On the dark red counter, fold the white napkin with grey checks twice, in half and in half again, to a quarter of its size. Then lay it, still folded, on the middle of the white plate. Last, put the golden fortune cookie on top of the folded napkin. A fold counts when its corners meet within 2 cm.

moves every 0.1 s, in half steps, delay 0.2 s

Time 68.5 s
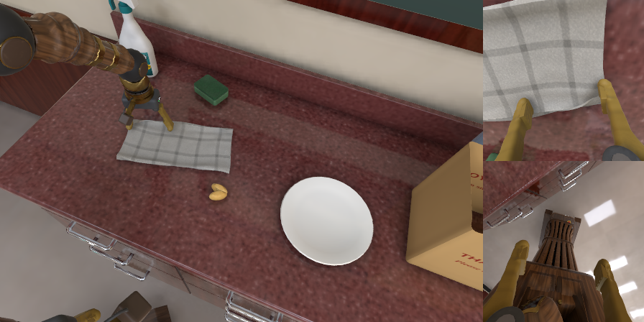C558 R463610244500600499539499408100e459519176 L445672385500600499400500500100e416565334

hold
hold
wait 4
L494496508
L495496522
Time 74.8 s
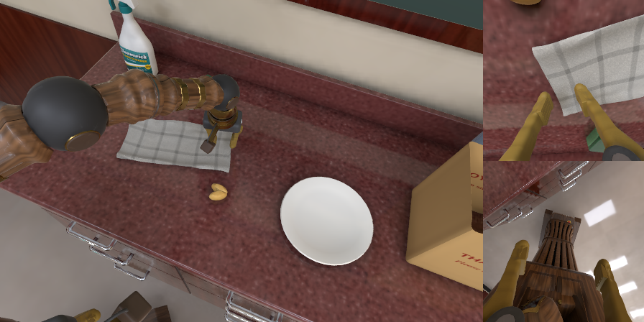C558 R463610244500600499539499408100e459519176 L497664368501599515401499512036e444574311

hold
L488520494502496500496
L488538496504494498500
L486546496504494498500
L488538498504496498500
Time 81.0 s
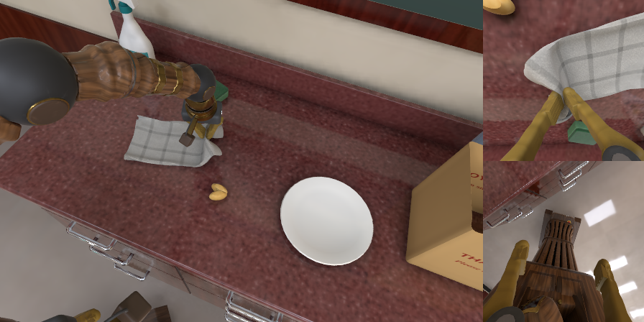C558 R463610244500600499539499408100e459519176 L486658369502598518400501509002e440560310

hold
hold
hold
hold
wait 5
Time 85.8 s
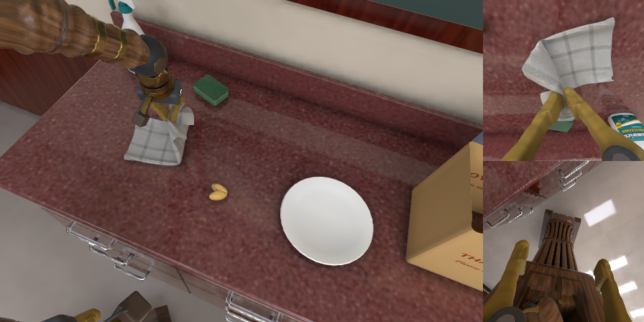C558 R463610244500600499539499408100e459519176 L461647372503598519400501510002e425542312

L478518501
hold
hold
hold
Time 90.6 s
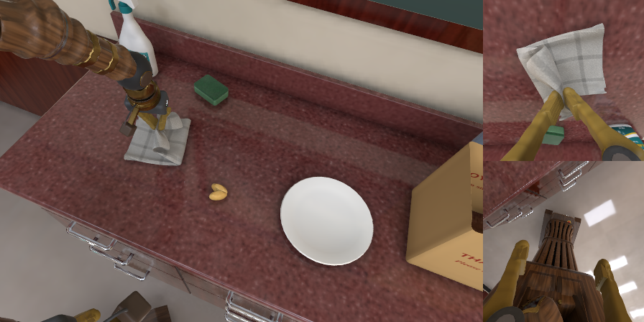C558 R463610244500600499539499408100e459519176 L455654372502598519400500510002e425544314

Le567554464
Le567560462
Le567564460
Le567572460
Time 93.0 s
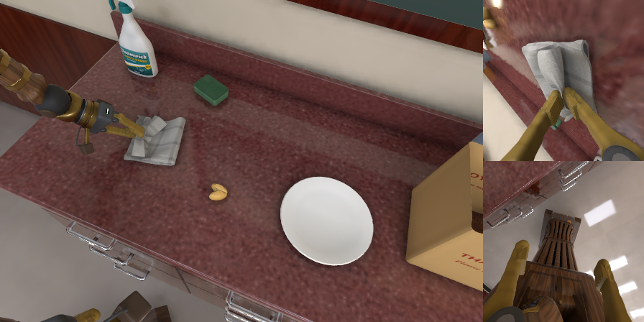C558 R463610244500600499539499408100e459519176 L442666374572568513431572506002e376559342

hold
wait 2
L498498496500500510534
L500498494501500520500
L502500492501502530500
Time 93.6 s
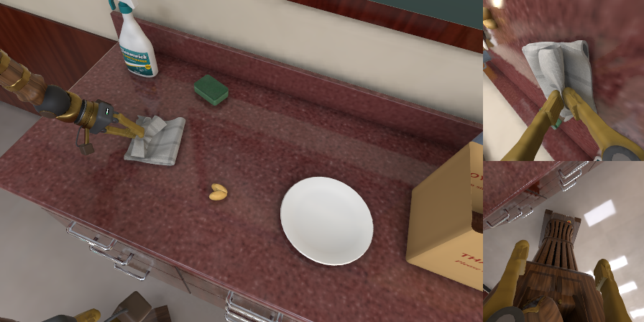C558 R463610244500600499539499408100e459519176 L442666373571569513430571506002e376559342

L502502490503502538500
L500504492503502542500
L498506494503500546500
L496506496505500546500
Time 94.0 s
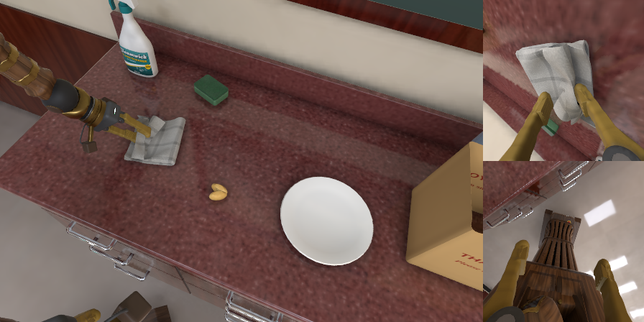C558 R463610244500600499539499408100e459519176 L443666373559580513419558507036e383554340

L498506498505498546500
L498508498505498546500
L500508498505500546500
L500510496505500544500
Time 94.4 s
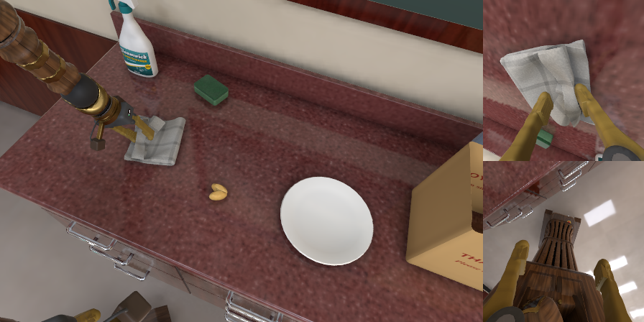C558 R463610244500600499539499408100e458519176 L443668373532594516405531508036e411549329

L500508496505500540500
L490506498503500534500
L478504501503500524500
L460502503502498514500
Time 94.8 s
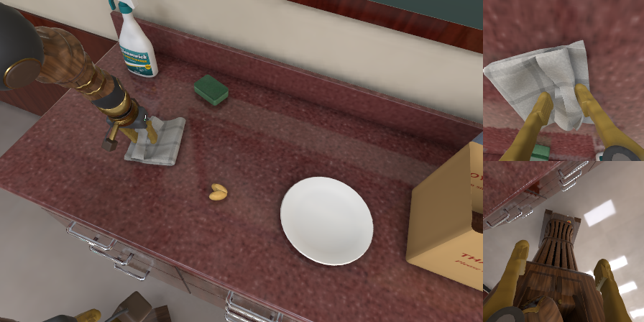C558 R463610244500600499539499408100e458519176 L443670372510598517401509509036e430554317

L446498505
L436496506
L432496506
L434492504500500500500e491508518
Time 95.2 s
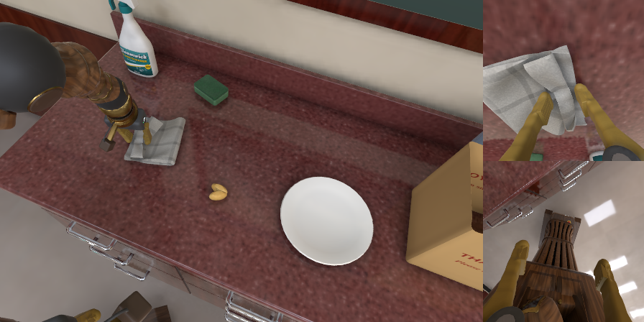C558 R463610244500600499539499408100e459519176 L438670373502598518400500508036e436557312

L440482504e496506508
L456454503e510494486
L474428503e519484465
L486416500e527482455
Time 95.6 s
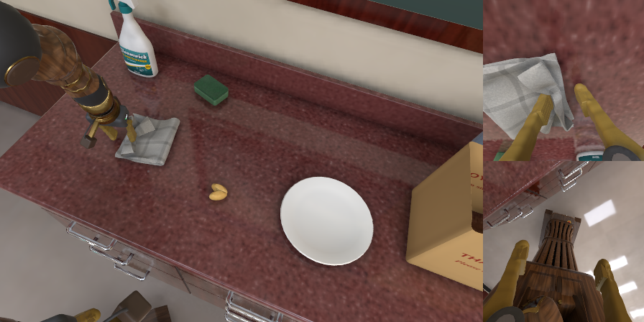C558 R463610244500600499539499408100e459519176 L428669374502598518400500508036e430553317

L490422498e529488455
L492448498
L494474500
hold
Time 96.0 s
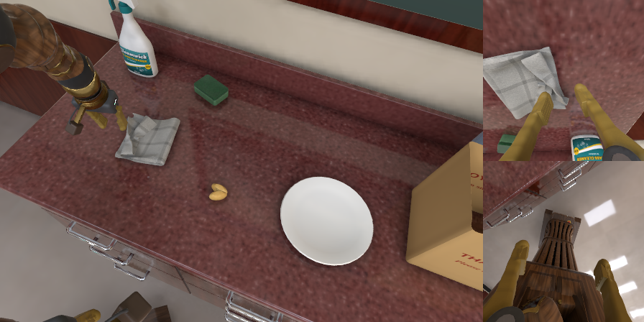C558 R463610244500600499539499408100e459519176 L425655374502598518400500508036e429545311

hold
hold
hold
hold
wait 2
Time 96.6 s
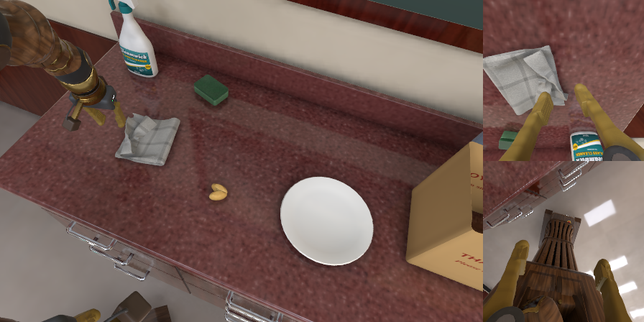C558 R463610244500600499539499408100e459519176 L425654374502598518400500508036e429545311

L494498500
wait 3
L504500498500492498540
L510502498498480498540
L520504497498468498540
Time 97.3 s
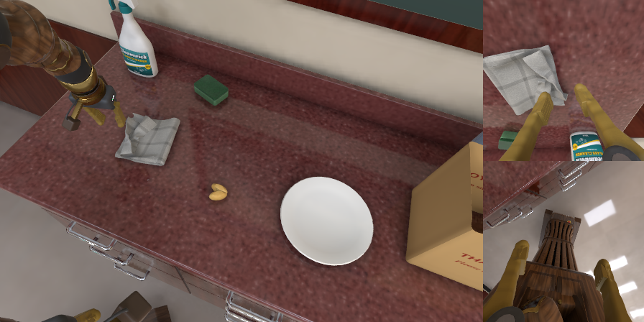C558 R463610244500600499539499408100e459519176 L425654374502598518400500508036e429545311

L524504497496462496540
L528504499496458496530
L526504499496456496500
L528504499496454496500
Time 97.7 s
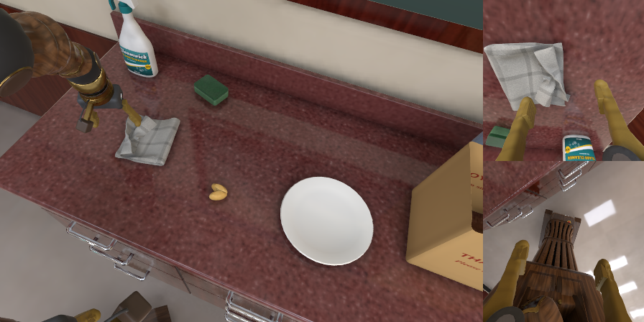C558 R463610244500600499539499408100e459519176 L429655374500599516401502490097e433548308

L528504497496454496500
L528502499496454496500e542562487
L526504499496454496500e538562489
L526504497496454494500e532558493
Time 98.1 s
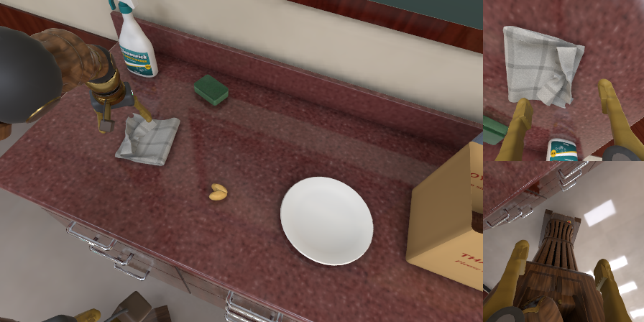C558 R463610244500600499539499408100e459519176 L434656374498599513407503463100e439554306

L526504497496454494500
L528504497496456494500
L526504499496456496500
L526504499496454496500
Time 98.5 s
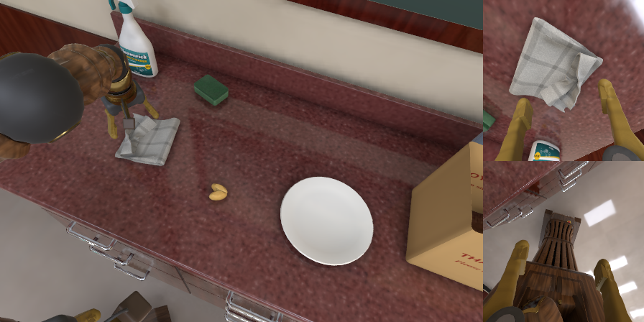C558 R463610244500600499539499408100e459519176 L440657374497599510421504439100e443559304

L526504499496454496500
L528504497496454496500
L528504497496456496500
L528504497496454494500
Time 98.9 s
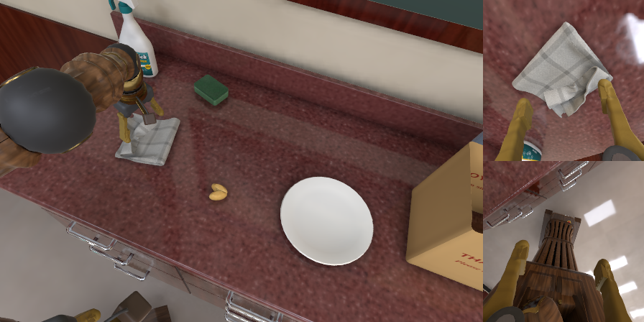C558 R463610244500600499539499408100e459519176 L446658374497600506443503418100e446565303

L528504497496454494500e510550510
L528504497496456494500
L528504497496458496500
L524502499496464496500
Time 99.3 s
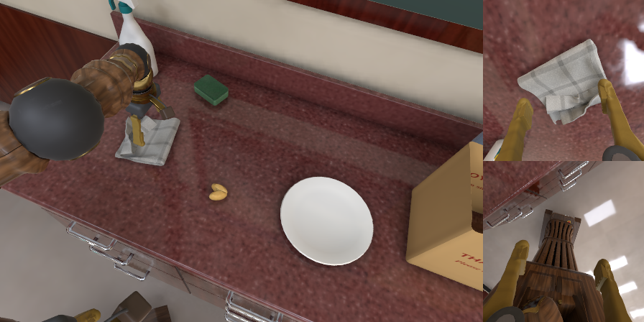C558 R463610244500600499539499408100e459519176 L451659374498600502468502405100e447569303

L518502500498472498500
L510500500498482498500
hold
hold
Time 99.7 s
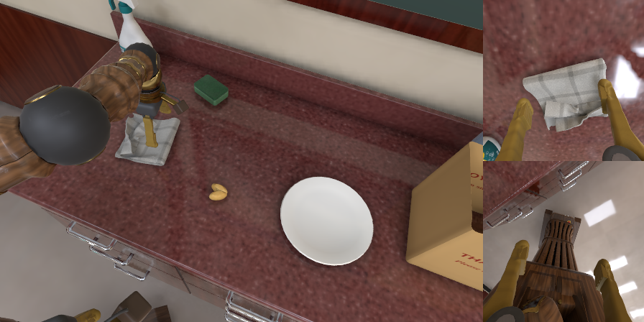C558 R463610244500600499539499408100e459519176 L455659374499600500485500401100e447571304

hold
L492498494502510498460
L488498492502520498460
L484498488500532498461
L482498487500538500500
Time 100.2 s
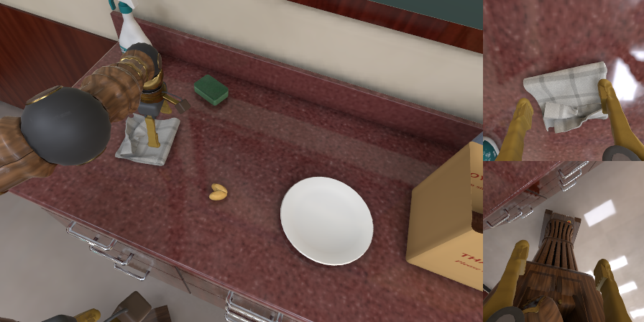C558 R463610244500600499539499408100e459519176 L455659374499600500486500401097e447571304

L480500487500542500500e502514504
L480498487500544500500
L478498487500544498500
L478498487500546498500
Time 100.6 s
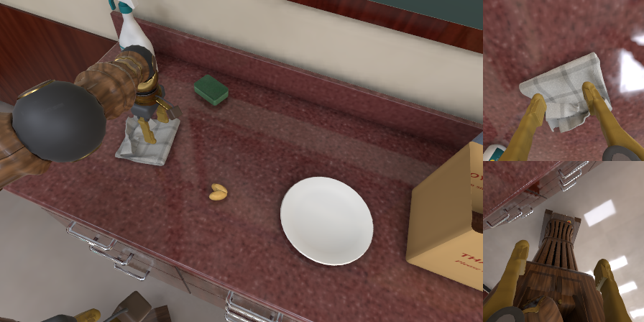C558 R463610244500600499539499408100e459519176 L453660372500600500462500407058e447568303

L478500487500546498500
L480500487500546500500
L482498487500544500500
L482498487500544500500e502512504
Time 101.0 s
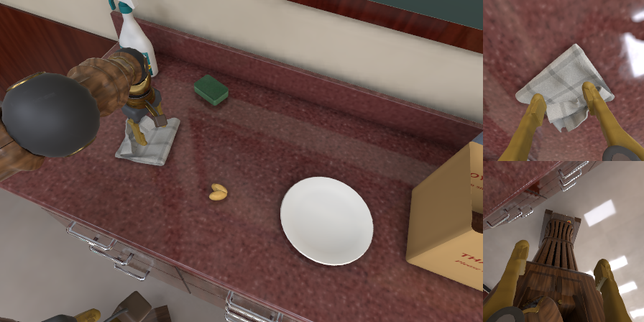C558 R463610244500600499539499408100e459519176 L449660370501600500439501421058e445564303

L480498487500544498500e502512504
L480498487500544498500
L480500487500544498500
L480500487500546500500
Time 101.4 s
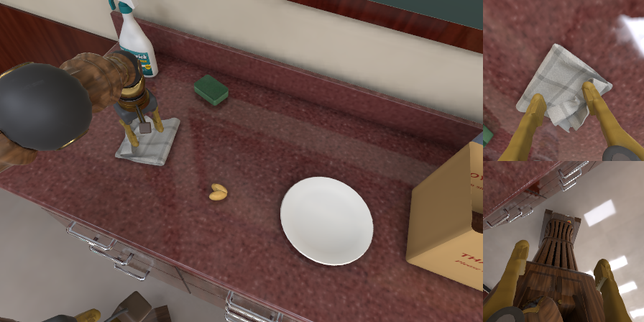C558 R463610244500600499539499408100e459519176 L447660368501600500420501440058e444561303

L480500487500546500500
L480498487502546500500
L480498487500544498500
L478498487500544498500
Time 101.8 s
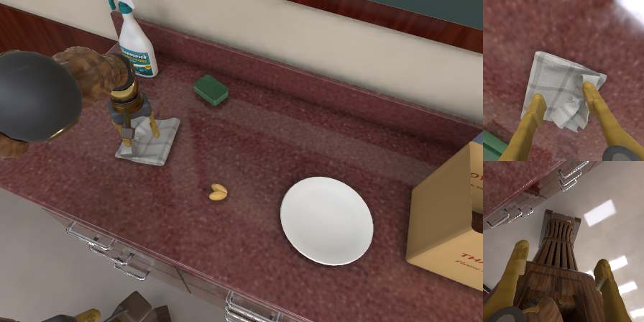C558 R463610244500600499539499408100e459519176 L444660366502600500408501461058e443559304

L478500487500544498500
L478500487500544500500e502510506
L478500487500544500500e504510504
L480502485500540500500
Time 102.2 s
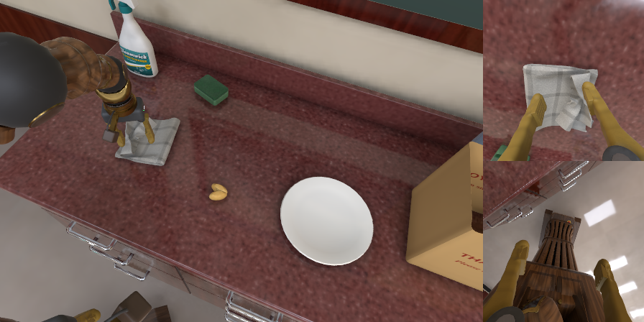C558 R463610244500600499539499408100e459519176 L441660364502600499401502490058e439554306

L477520481500530500500
L475534479
L480532483
hold
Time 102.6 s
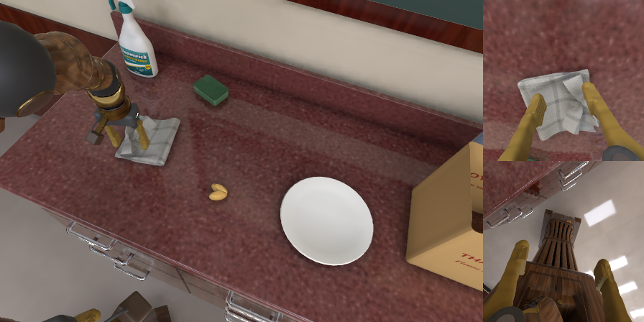C558 R463610244500600499539499408100e459519176 L438661361502600499401502511058e438552307

hold
hold
hold
L496514500502502498500
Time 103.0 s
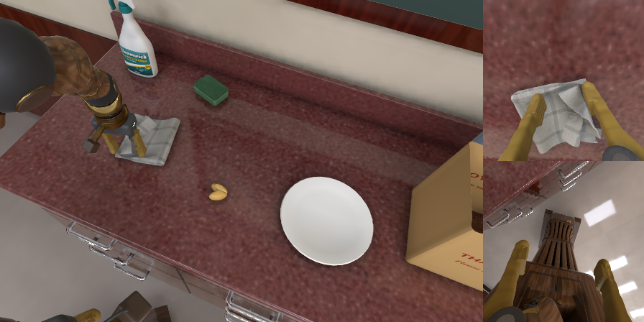C558 R463610244500600499539499408100e459519176 L436665359502600499401502513058e437553308

L496528500
L496536500
L496530502502500500500
hold
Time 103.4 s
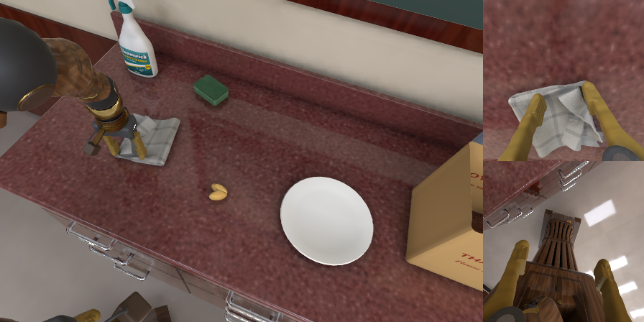C558 R463610244500600499539499408100e459519176 L436668359502600499401502514058e436554310

L496506500
hold
hold
hold
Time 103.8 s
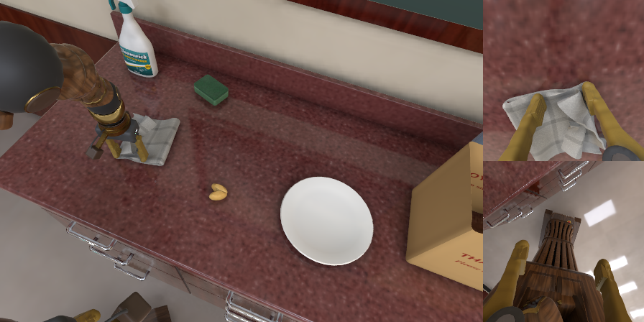C558 R463610244500600499539499408100e459519176 L436671360502600500401502514058e437556311

hold
L496502500500500500500
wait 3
L496504498502500502500
hold
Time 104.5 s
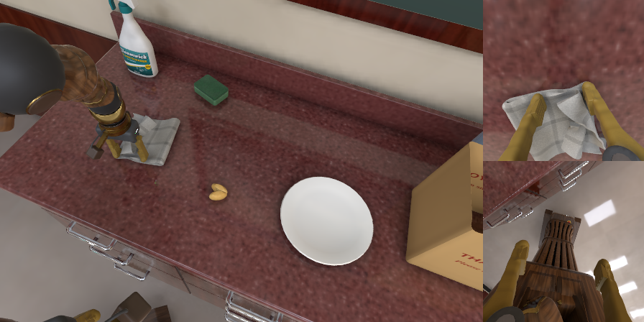C558 R463610244500600499539499408100e459519176 L436671360501600500401501514058e437557311

hold
hold
hold
L496504500500500502522
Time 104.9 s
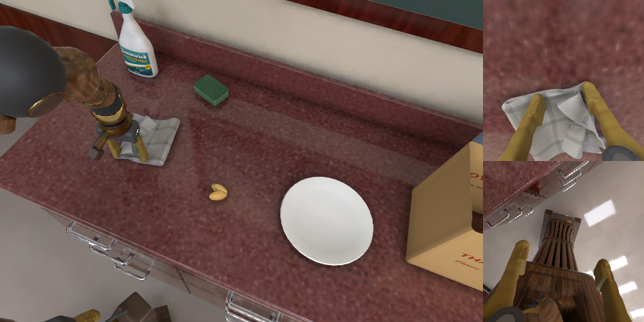C558 R463610244500600499539499408100e459519176 L436671359500600501401500514058e438557310

L496506500
hold
hold
hold
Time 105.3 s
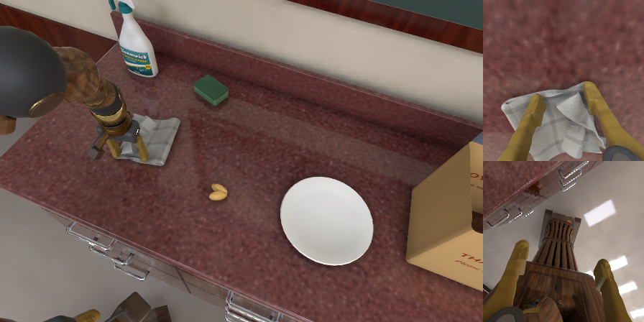C558 R463610244500600499539499408100e459519176 L436671360500600501401500514067e438557310

hold
hold
L496494498
L494486498
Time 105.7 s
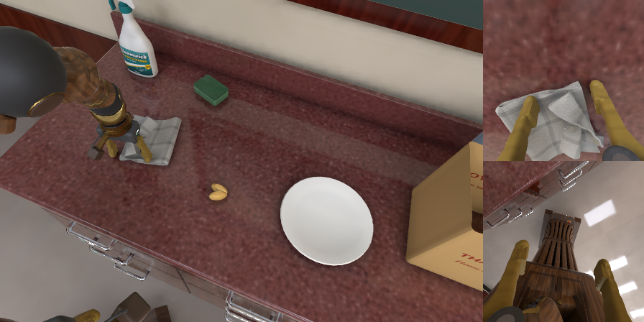C558 R463610244500600499539499408100e459519176 L436672360500600501401500514080e438557311

L494484498
hold
hold
L498498500
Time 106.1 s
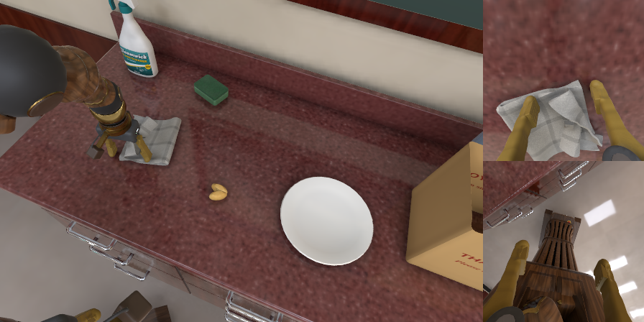C558 R463610244500600499539499408100e459519176 L436670360500600501401500514080e438556310

hold
L498498500500500498476
L506498498e522530489
L516500496500498496500e524532487
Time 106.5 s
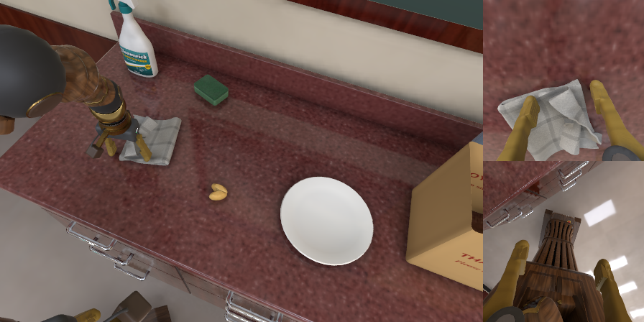C558 R463610244500600499539499408100e459519176 L436670360499600501401499514080e438556309

L516504496
L508508498
L500510500
L496508500
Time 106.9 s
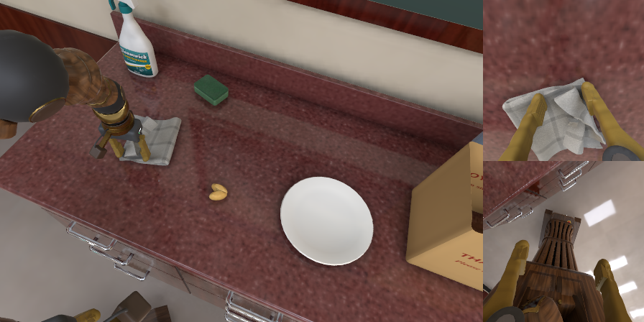C558 R463610244500600499539499408100e459519176 L439670359501600500401501514056e439557308

hold
hold
hold
L496496498
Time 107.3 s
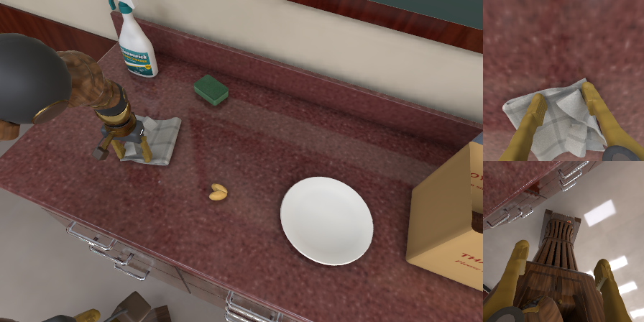C558 R463610244500600499539499408100e459519176 L439671359501600501401501514056e439558309

L498492498
L502490498500500498500
L508492498
hold
hold
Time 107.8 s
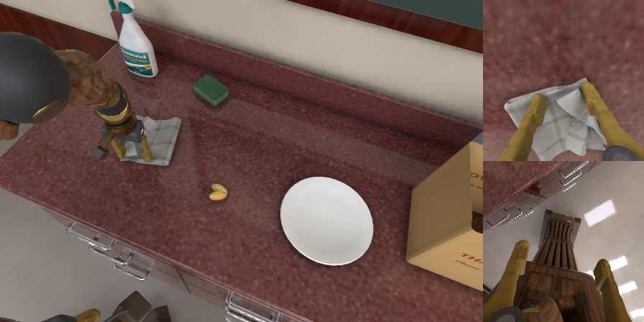C558 R463610244500600499539499408100e459519176 L439671359501600500401501514056e439557308

L498506500
L496512500
hold
hold
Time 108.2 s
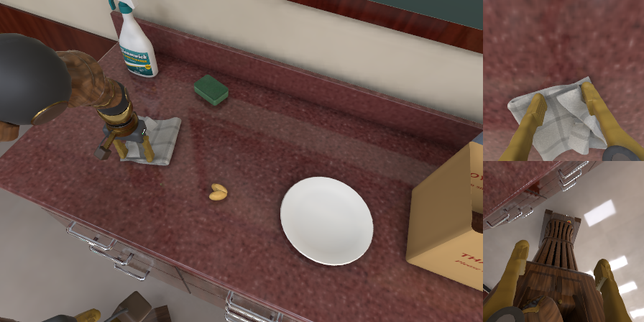C558 R463610244500600499539499408100e459519176 L440671359501600500401501514056e439558308

L496504498
hold
hold
L496506498500500498520
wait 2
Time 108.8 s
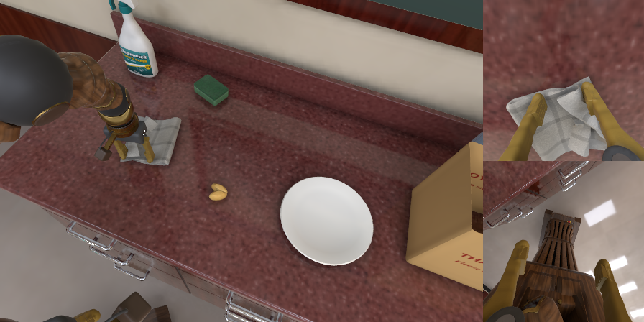C558 R463610244500600499539499408100e459519176 L440671359501600501401501514056e440558308

hold
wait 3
L496500498500500500500
hold
hold
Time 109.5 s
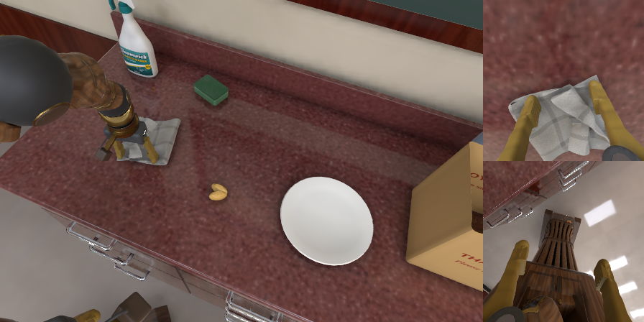C558 R463610244500600499539499408100e459519176 L440672359501600501401501514076e440558308

hold
L496500496500500500500
hold
hold
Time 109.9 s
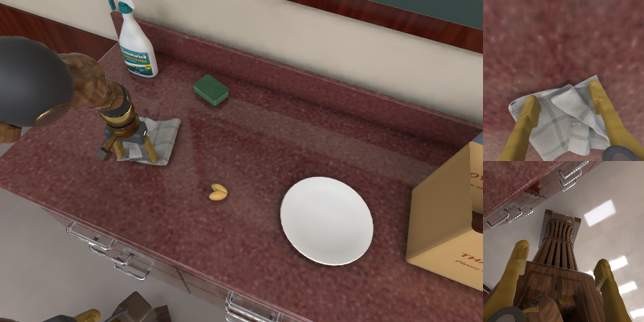C558 R463610244500600499539499408100e459519176 L441672359501600501401501514076e440558308

hold
L496500498500500500507
L496502500500500498500
L494504502
L494506502
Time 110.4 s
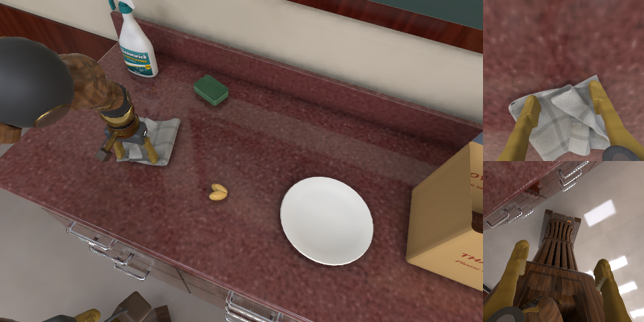C558 R463610244500600499539499408100e459519176 L441672359501600501401500514076e440558308

L494506502500500498500
hold
hold
hold
L496482500
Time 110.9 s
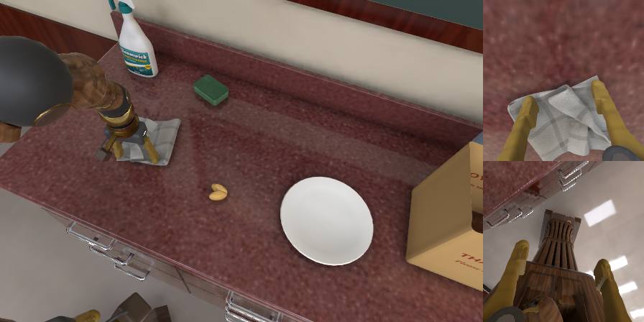C558 R463610244500600499539499408100e459519176 L440672359501600500401501514083e440558308

L500460500
L524448501
L548454501500500500500
L562474498500500502500
L560490500500498504500
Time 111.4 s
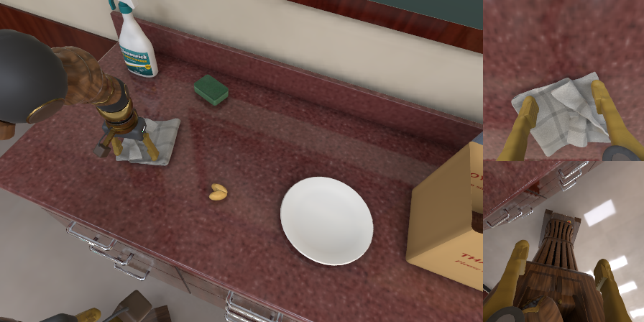C558 R463610244500600499539499408100e459519176 L441667359501600500401501514083e439555306

L540498499
hold
hold
hold
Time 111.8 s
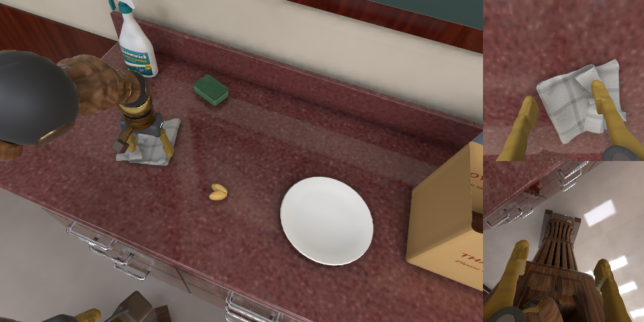C558 R463610244500600499539499408100e459519176 L452664359499600500401499513083e444558301

hold
L496498500500500498460
L496498500500500498460
L496498498500500500460
